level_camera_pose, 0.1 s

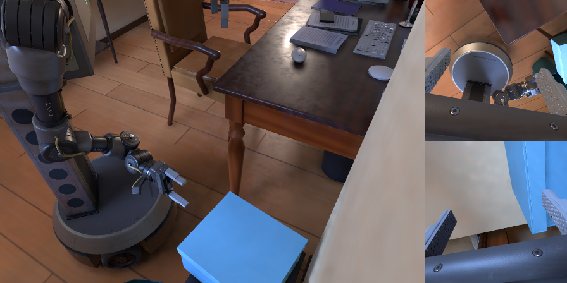R -119 780 578, 78 4 -63, -3 100 3, 110. L 9 379 965, 0 100 0, 25 0 -97, 110. Camera 1360, -2 69 72, 100 3 0
R470695394578504437497600503110 L502595491500600500525500403110

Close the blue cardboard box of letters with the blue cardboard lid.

done
